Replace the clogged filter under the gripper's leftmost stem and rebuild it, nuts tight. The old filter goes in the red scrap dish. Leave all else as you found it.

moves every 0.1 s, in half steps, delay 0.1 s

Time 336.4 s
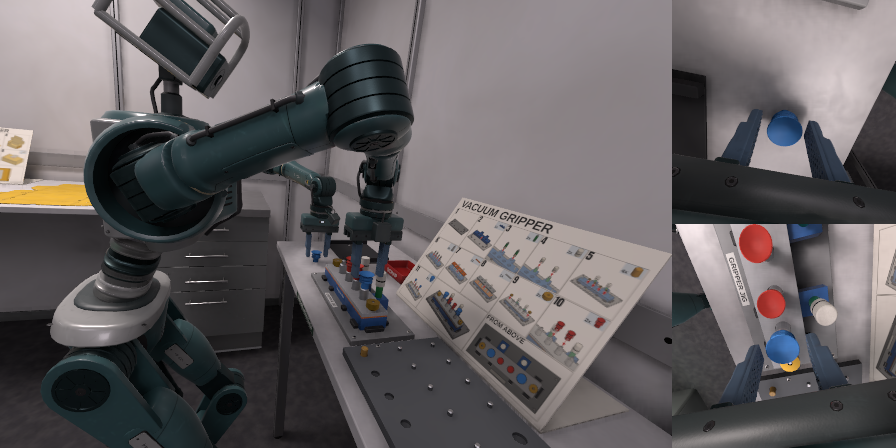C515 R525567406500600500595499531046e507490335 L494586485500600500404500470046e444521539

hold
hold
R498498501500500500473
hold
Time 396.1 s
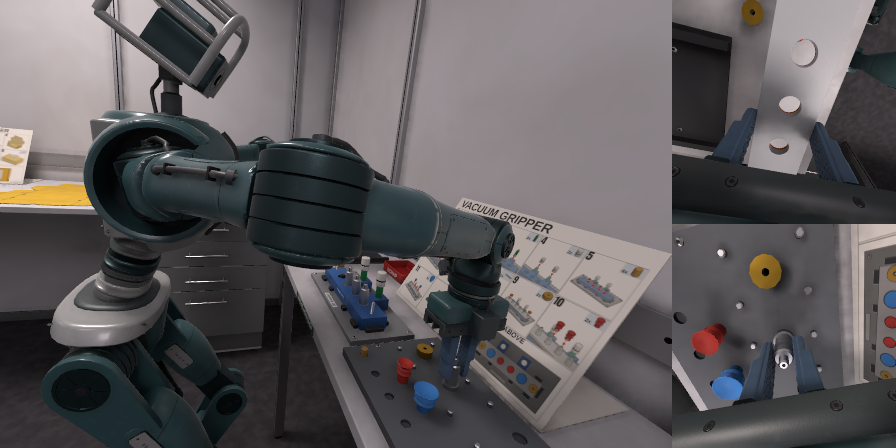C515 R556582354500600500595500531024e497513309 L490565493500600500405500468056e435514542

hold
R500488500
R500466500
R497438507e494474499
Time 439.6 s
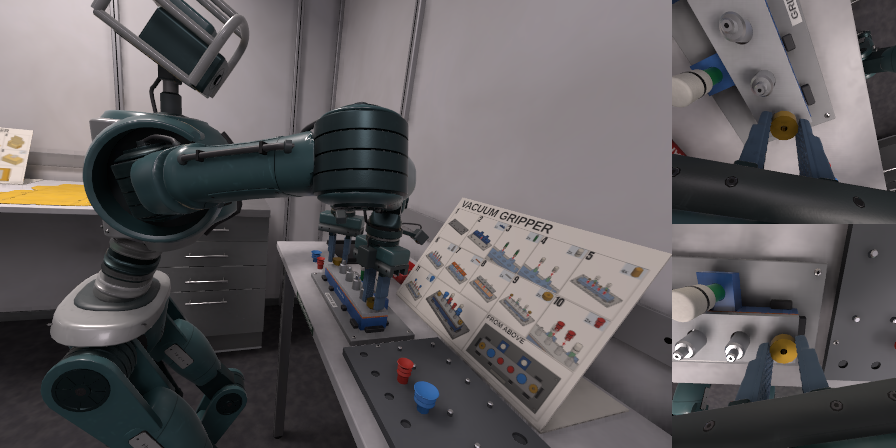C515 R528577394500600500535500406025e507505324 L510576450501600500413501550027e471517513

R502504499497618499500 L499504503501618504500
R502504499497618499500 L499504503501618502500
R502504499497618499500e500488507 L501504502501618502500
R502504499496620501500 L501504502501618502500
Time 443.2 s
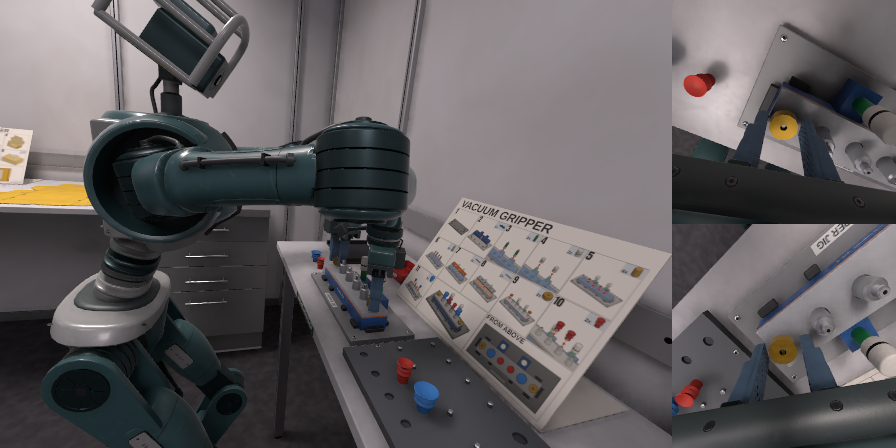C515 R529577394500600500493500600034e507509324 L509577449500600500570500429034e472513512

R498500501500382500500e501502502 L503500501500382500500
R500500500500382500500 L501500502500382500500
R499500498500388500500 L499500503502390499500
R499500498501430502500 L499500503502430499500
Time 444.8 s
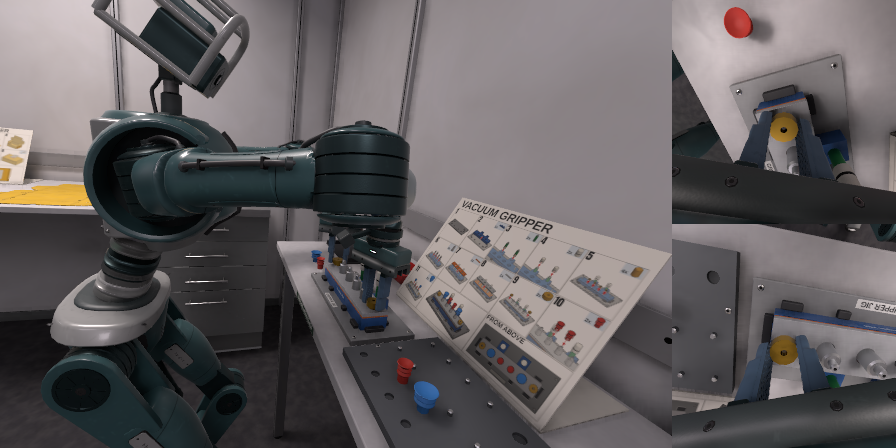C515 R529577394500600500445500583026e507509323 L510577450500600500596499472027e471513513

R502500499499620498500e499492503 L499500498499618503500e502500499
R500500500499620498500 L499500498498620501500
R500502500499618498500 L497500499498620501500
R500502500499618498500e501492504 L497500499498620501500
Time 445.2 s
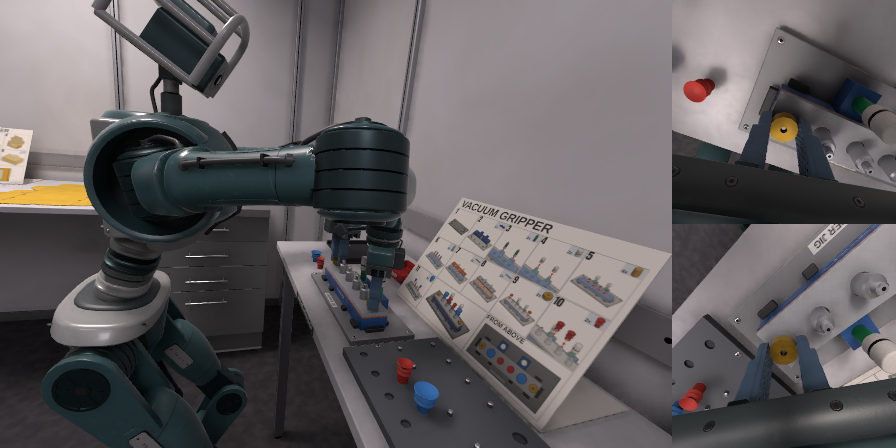C515 R529577394500600500539500592026e507508323 L510577450500600499530499405026e471514513

R500502500497620499500 L498500501499620503500
R500502500499620498500 L498500501499618503500
R500502500500620500500 L498500501498618501500
R500502500500618500500e499492503 L498500501498620501500
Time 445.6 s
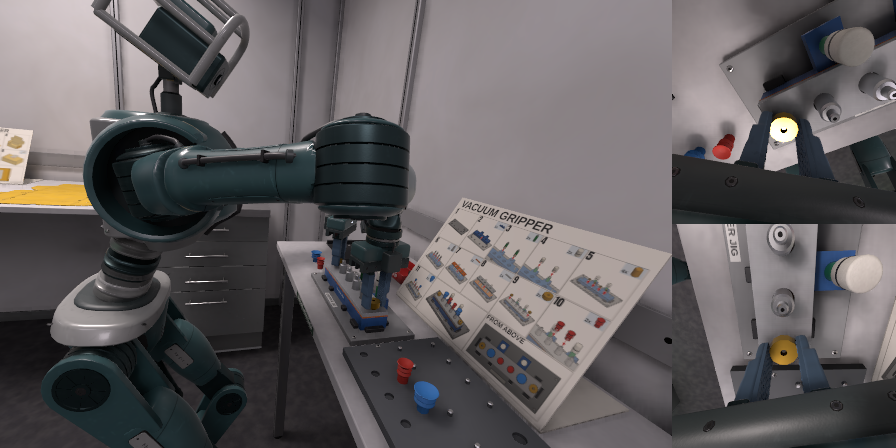C515 R529577394500600499596500529026e507507324 L510577449499600500446499416026e472516513

R501502502499618498500 L498500501498620501500
R501500502499620498500 L499500503498620501500
R501500502499620498500 L499500503498620501500
R501502502499620498500e501490504 L499500503498618501500e500498500
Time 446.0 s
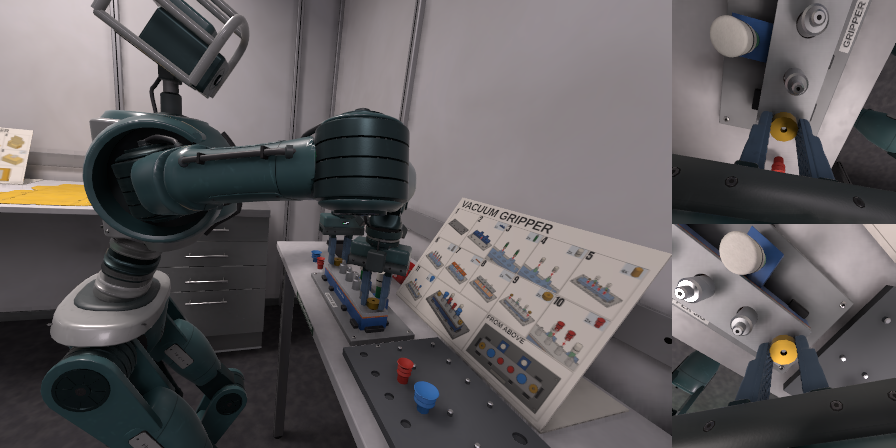C515 R528577394500600499589500454025e507506324 L509577449500600500403499478026e472517513

R503502501499620498500 L500500500498618501500
R503502501499618498500 L500500500499620503500
R503502501499618498500e499494503 L500500500499620503500
R503502501497620499500 L500500500499620503500
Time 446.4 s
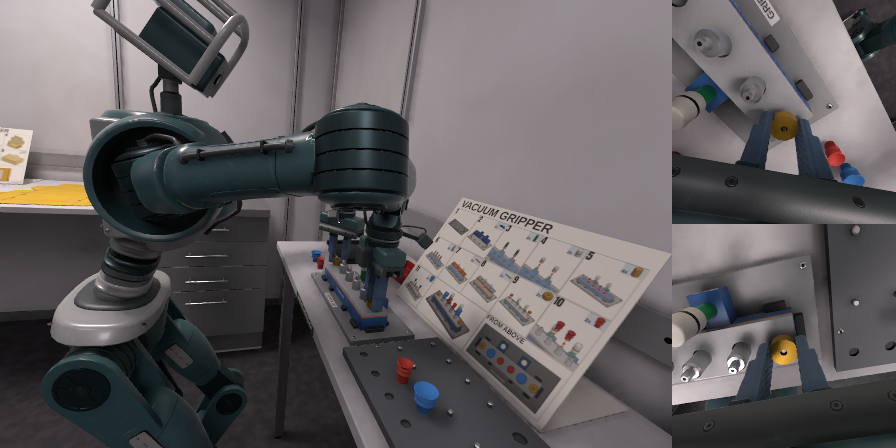C515 R528577394500600500522500402025e507505324 L510577450500600500420500560026e472517513

R503502501497620499500 L498500501499620503500
R502502499497620499500e500488507 L498500501499618503500
R502502499497620499500 L498500501499618503500
R503502498497620499500 L498500501499620503500
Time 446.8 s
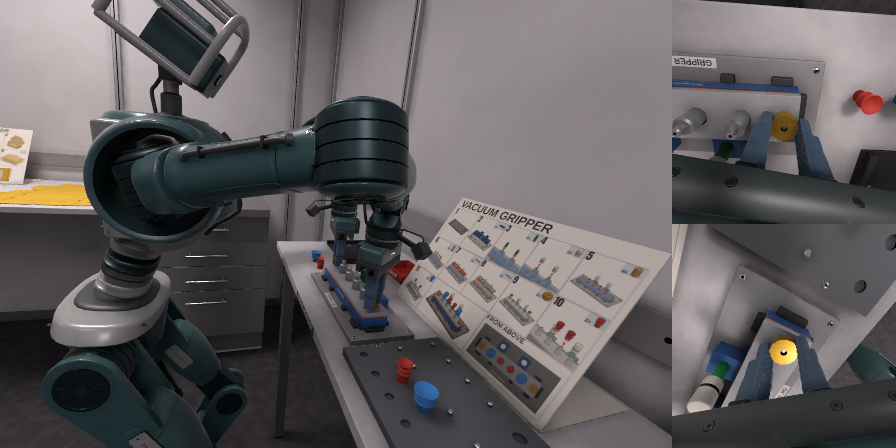C515 R528577395500600501439500421025e507503325 L510577450500600500495500600026e471518513

R503502498496620501500 L498500501499620503500e500496500
R502502499496612501510 L498500501501612502510
R501502497497570499509 L498500501501570502509
R501500497497526499500 L500500500501526502500
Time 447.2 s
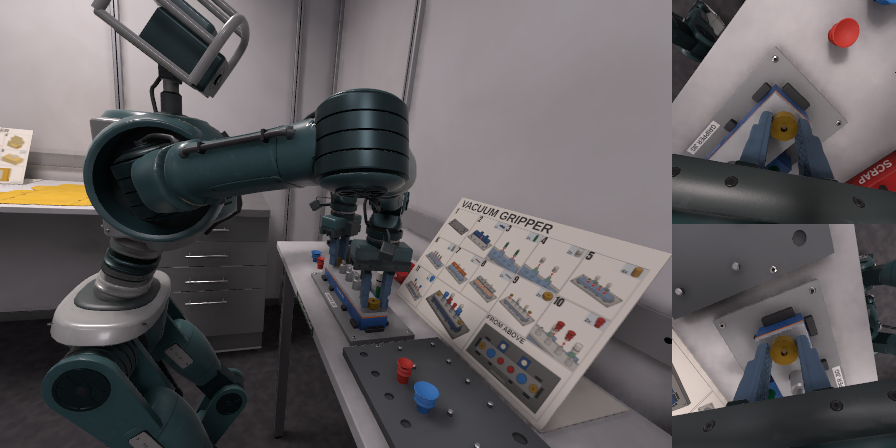C515 R529578394500600500400500491032e507501325 L509577450501600500570499572031e471518513

R500500500498504501500
R501500502498492501500 L500502500500492500500
R500500500500450500500 L501502502500450500500
R500500500501406502500e500502500 L500500500500408500500
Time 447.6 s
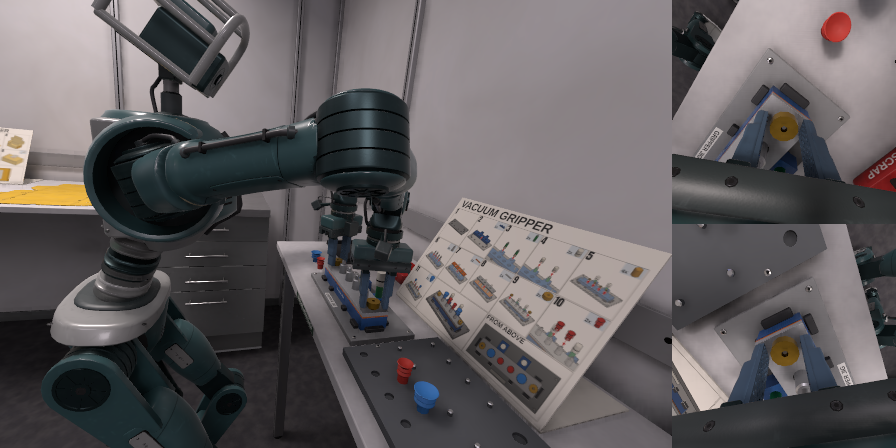C515 R529577394500600499402500481034e507502326 L510577450500600501562500578035e472518513

R499500498501386502500 L500500500500386500500
R500500500500382500500 L500500500502382499500
R500500500500380500500 L500500500502380499500
R500500500501380502500e501504497 L500500500502380499500e497492499
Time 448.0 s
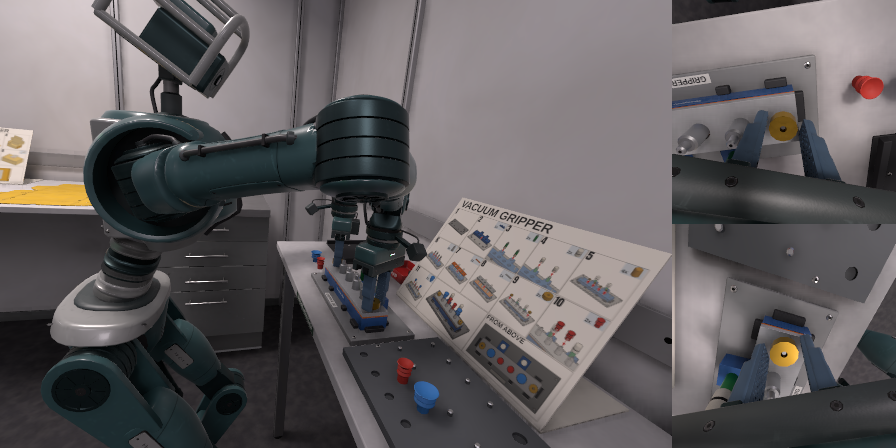C515 R529578394500600499441499419034e507503325 L509577450500600501493499600035e472518513

R500500500501382502500 L500500500500380500500
R500500500501382502500 L500500500500382500500
R500500500500380500500 L500500500502382499500
R500500500502380499500e499502498 L500500500502380499500
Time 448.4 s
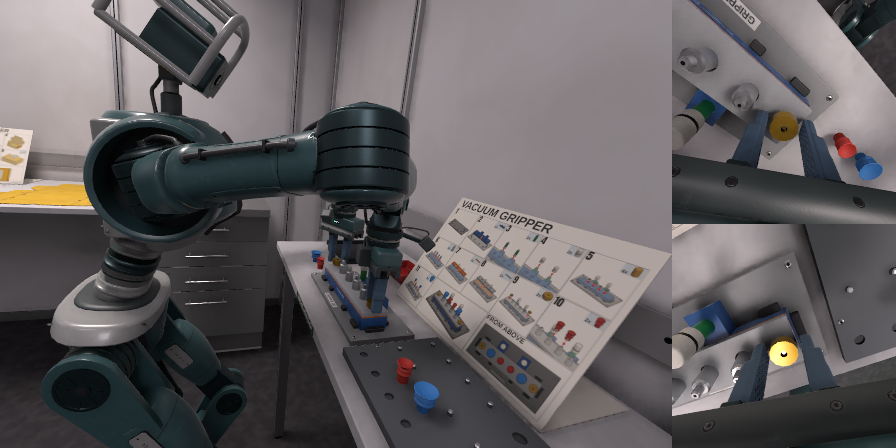C515 R529578394500600499535499406034e507505325 L510577450499600500413499549035e472517513

R500500500501382502500 L500500500502380499500
R500500500501382502500 L500500500502382499500
R500500500501382502500 L500500500502382499500e498488501
R500500500500380500500e499502496 L500500500502382499500
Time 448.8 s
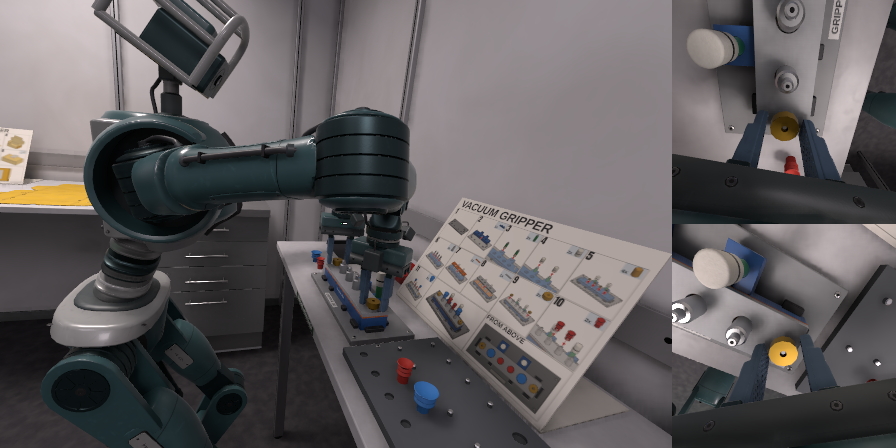C515 R529578394500600499594500466034e507506324 L510577450499600500406499465035e472516513

R500500500500380500500 L500498500502382499500
R501500502501380502500 L500500500501380497500
R500500500501382502500e500504500 L500500500502380499500
R500500500501382502500 L500500500500382500500
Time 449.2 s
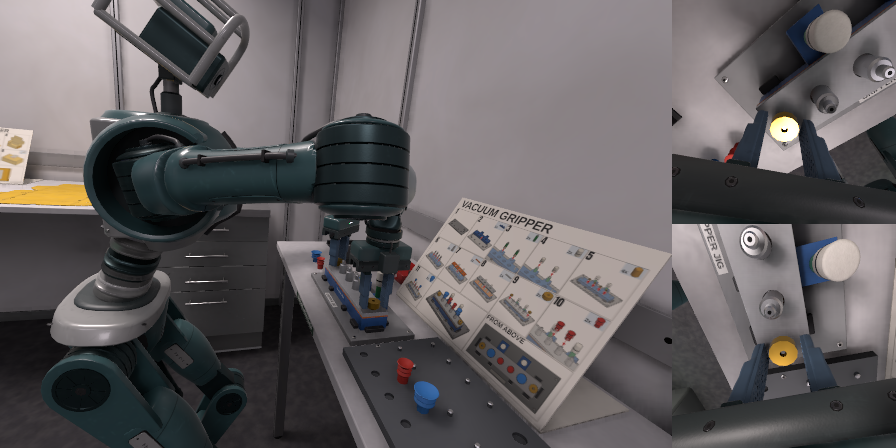C515 R529578394500600499591500541034e507507324 L509577450500600500457500410035e471515513

R500500500500380500500 L500500500500382500500
R500500500500380500500 L500500500502380499500
R500500500501382502500e500502500 L500500500502380499500
R500500500501382502500 L500500500502382499500
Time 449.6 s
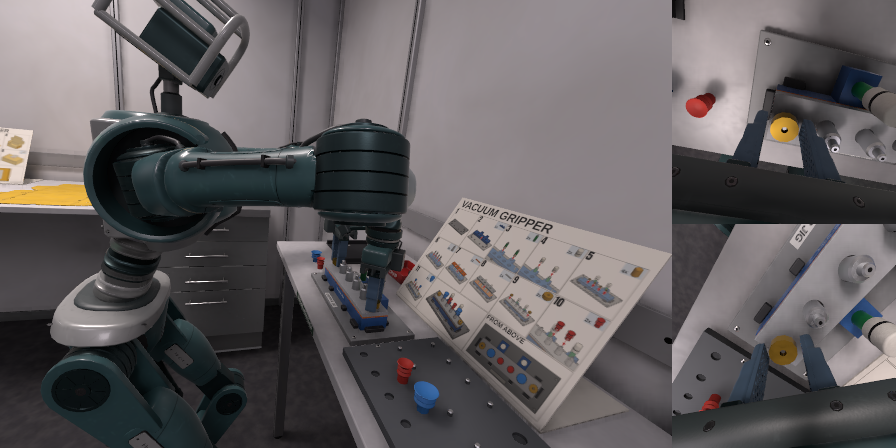C515 R529577394500600500527500596034e507508324 L510577450500600500542500409035e471515513

R500500500500382500500 L500500500502382499500
R500500500500380500500e501502502 L500500500502380499500
R500500500501380502500 L500500500500380500500
R500500500501390502500 L500500500500390500500
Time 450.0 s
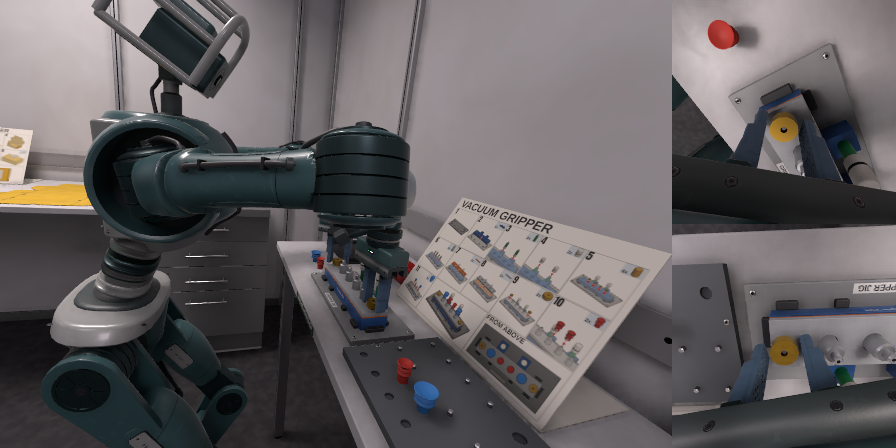C515 R529578394500600500443500582034e507509323 L509577450500600500597500474035e471514513

R500500500500430500500 L501500502502430499500
R500500500 L500500500502474499500
R500500500500496500500 L500500500500496500500
hold
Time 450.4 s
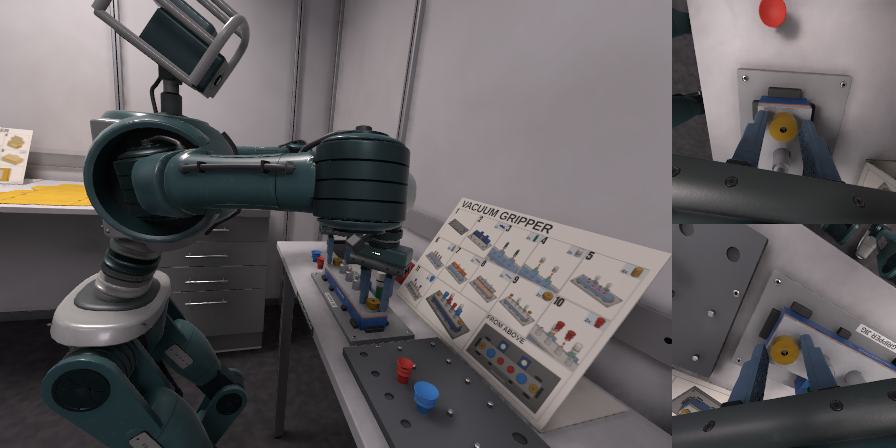C515 R529577394500600500414500552034e507510323 L509577450500600500599500516035e471513512

hold
R500500500500500500483 L500500500500500500483
hold
hold
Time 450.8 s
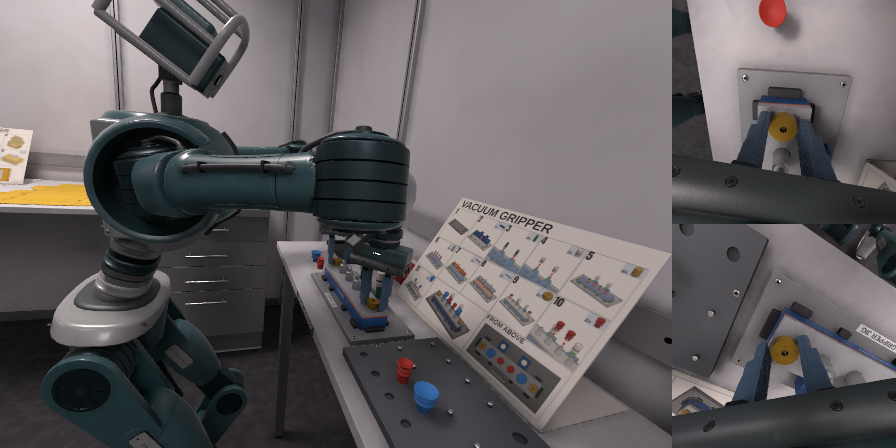C515 R529578394500600500414500551026e507510323 L509577450500600500599500516027e471513512

hold
R502500499500508500500 L500500500500508500500
R502500499499548498500 L500500500500548500500
R502500499499594498500e499490503 L500500500498592501500e500498500
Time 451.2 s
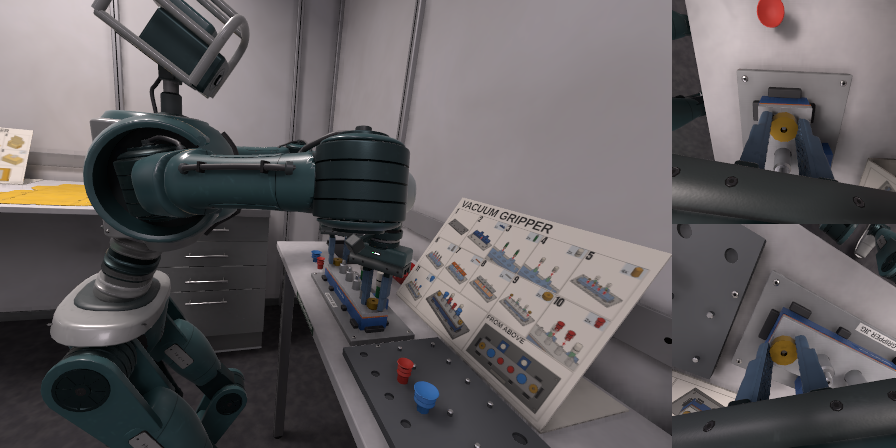C515 R529578394500600500422500563025e507510323 L509577450500600500600500502026e471513513

R502500499499616498500 L500500500498614501500
R500500500499618498500 L500500500498618501500
R500500500499618498500 L500500500499620503500
R500500500497618499500e501490504 L500500500499620503500
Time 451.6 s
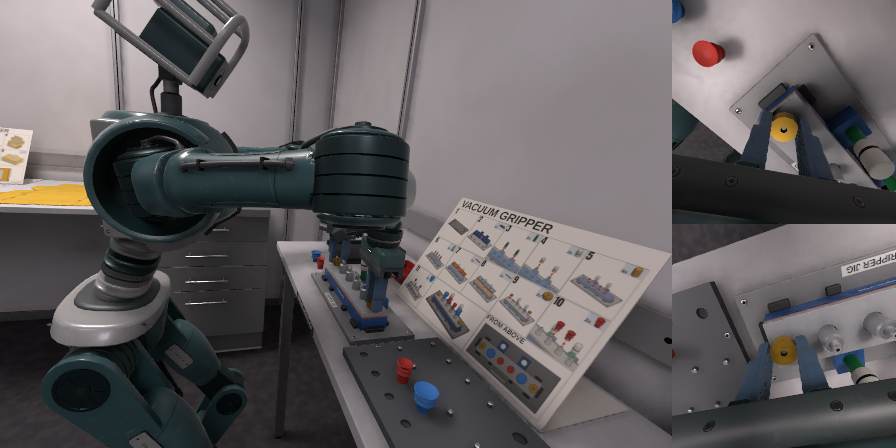C515 R529578394500600500486500599025e507509323 L510577450501600500575499434026e471513513

R500500500497620499500 L498500501499618503500
R500500500497620499500 L498500501499618503500
R500500500497618499500 L498500501499620503500
R500500500497618499500e502490506 L498500501499620503500
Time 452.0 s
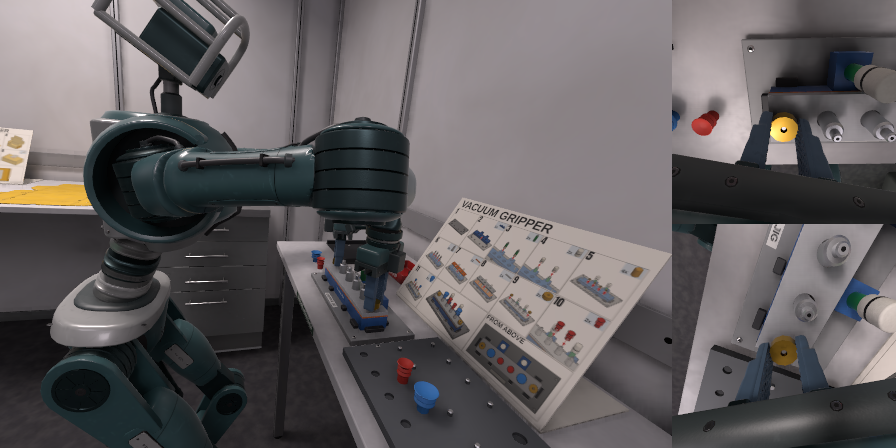C515 R529578394500600500575500567025e507508323 L510577449500600500486500401026e471516513

R500500500497620499500 L498500501499618503500
R500500500497620499500 L498500501499618503500
R500500500497620499500e502492506 L498500501499620503500
R500500500497618499500 L498500501499620503500
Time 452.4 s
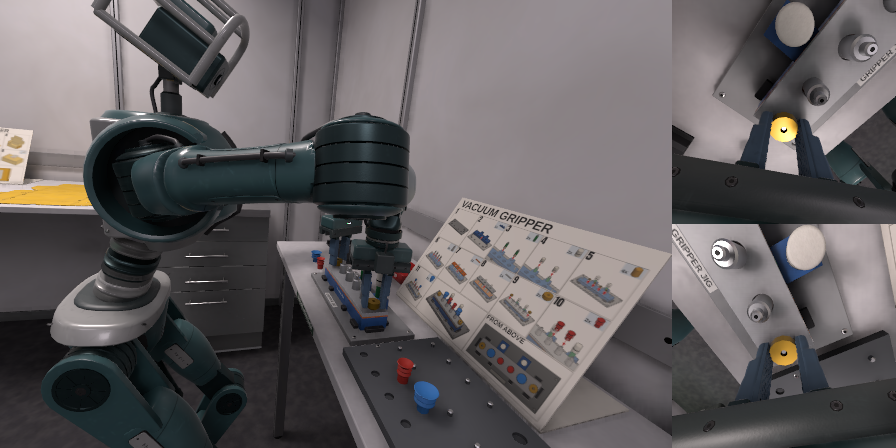C515 R529578394500600500599500485025e507506324 L510577449500600500415500447025e472517513

R502500499497618499500 L498500501499620503500
R502500499497620499500e501492504 L498500501499620503500
R503500501497620499500 L499500503499618503500
R503502501497618499500 L499500503499618503500e500500500
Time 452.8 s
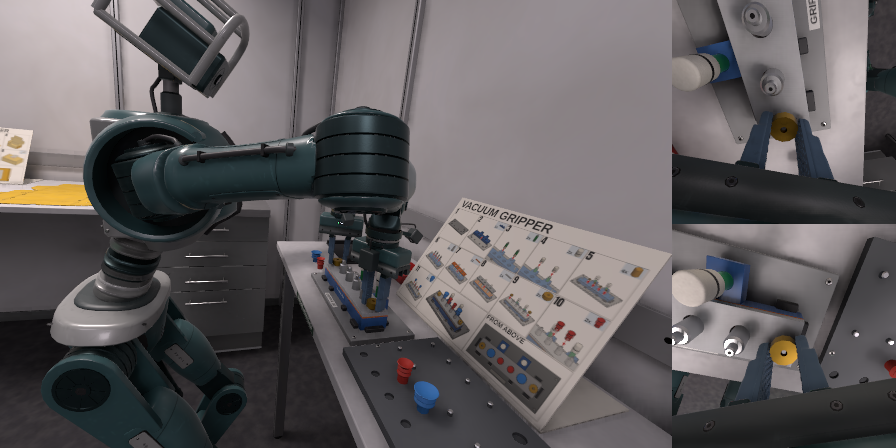C515 R528578394500600500561500421025e507505324 L509577449501600500402501521025e472517513

R502502499499618498500 L499500503499620503500
R502502499499620498500e499488506 L499500503501620504500
R502502499497620499500 L501500502501618504500
R502502499497620499500 L501500502499618503500
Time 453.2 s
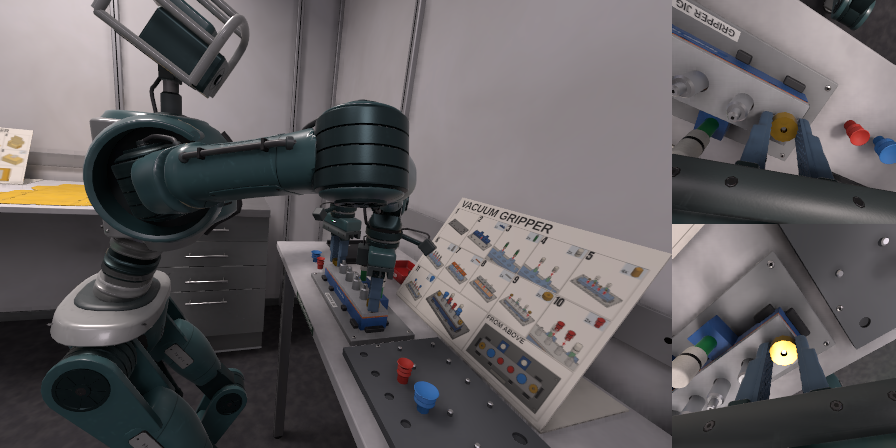C515 R528578394500600500468500405025e507503325 L509577449500600500464500593026e471518513

R502502499497620499500 L501500502501618502500
R502502499497618499500e500488507 L501500502501620502500
R502502499497618499500 L500502500501620502500
R502502499496612501510 L500502500501610502510e500494500
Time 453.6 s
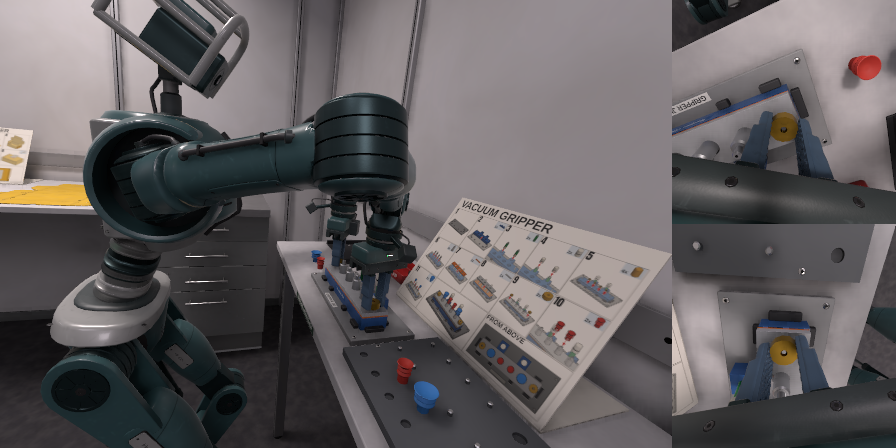C515 R529578395500600501411500454025e507502325 L509577450500600500538500592025e471519513

R502502499496572501509 L500500500501570502509
R500500500 L500500500501528502500
R500500500500504500500 L500500500
R500500500500492500500 L500500500500492500500
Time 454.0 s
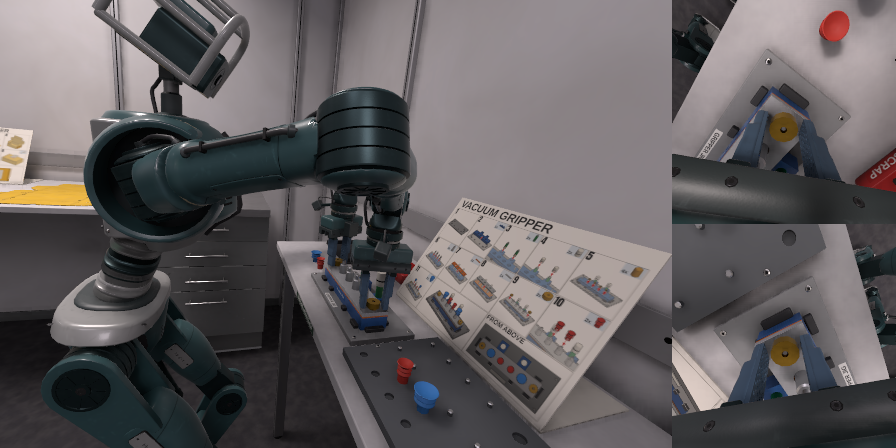C515 R529578394500600499400500495034e507501326 L509577450500600500573500568034e472518513

R500500500500450500500 L500500500500450500500
R500500500500406500500 L500500500500406500500
R499500498501386502500 L500500500502386499500
R499500498501382502500e499506496 L500500500502382499500
